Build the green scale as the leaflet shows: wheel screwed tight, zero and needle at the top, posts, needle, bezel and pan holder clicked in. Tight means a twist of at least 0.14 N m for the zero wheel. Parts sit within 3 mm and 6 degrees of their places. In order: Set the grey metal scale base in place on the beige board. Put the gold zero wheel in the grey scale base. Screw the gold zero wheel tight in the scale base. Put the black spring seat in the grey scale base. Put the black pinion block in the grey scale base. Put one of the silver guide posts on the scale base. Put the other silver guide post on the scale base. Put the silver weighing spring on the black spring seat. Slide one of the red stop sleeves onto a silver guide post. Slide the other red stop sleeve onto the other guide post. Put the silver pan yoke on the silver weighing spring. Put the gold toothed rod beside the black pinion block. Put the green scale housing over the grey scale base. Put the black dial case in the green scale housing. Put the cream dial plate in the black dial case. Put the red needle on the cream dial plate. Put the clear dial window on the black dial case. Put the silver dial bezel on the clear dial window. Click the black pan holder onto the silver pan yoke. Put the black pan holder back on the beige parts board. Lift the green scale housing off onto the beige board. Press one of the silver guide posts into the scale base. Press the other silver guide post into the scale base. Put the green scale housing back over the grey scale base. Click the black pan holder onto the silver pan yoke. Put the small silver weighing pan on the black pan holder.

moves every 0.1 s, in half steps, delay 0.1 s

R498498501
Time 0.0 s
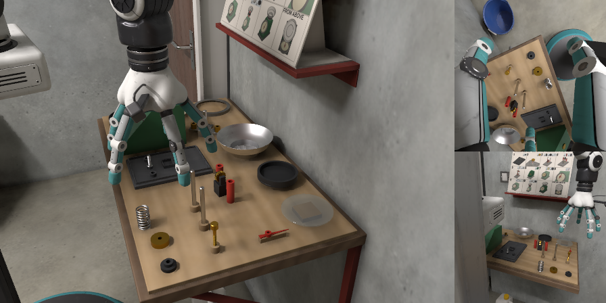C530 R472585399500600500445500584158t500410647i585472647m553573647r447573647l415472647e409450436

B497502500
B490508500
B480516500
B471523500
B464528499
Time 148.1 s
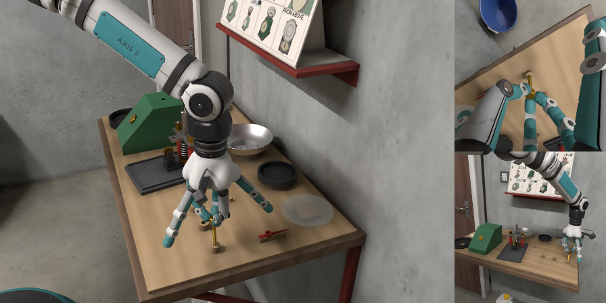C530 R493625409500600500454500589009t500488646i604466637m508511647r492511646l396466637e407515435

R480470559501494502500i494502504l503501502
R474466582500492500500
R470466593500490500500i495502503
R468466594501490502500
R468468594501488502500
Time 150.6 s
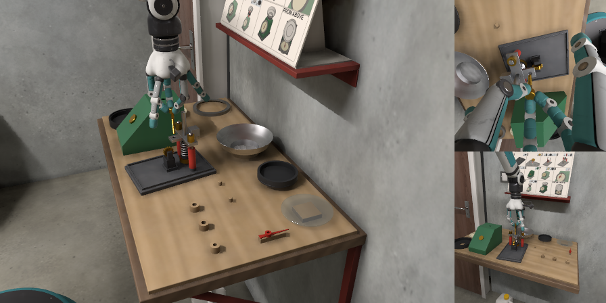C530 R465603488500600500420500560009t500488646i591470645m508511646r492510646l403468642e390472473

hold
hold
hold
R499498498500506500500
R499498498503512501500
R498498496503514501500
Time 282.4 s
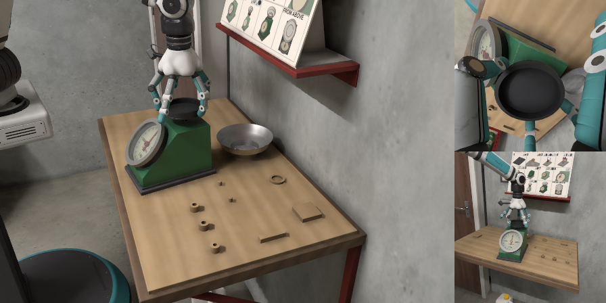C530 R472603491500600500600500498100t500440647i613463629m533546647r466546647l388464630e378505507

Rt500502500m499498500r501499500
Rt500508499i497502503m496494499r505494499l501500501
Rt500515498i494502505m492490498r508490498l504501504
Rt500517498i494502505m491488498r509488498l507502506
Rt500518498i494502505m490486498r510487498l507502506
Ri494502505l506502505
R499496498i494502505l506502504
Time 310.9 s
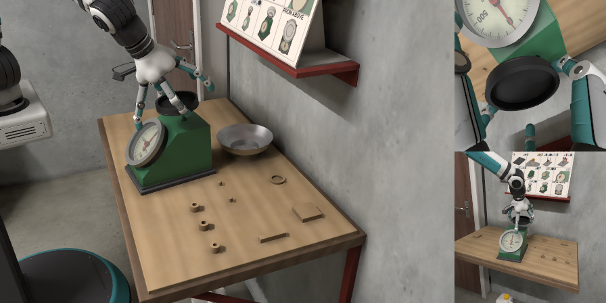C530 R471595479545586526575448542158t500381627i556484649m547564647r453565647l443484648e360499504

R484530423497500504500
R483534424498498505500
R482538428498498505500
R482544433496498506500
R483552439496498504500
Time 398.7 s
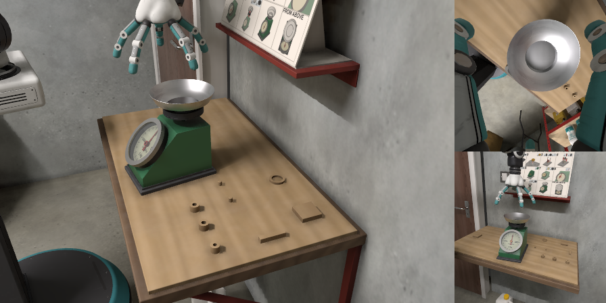C530 R462572487500600501518501402158t500390633i603467634m565589634r435589634l395466634e368477507

hold
hold
hold
hold
hold
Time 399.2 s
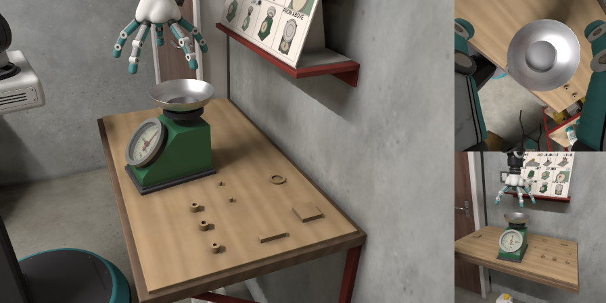C530 R462572487500600501518501402158t500390633i603467634m565589634r435589634l395466634e368477507

done
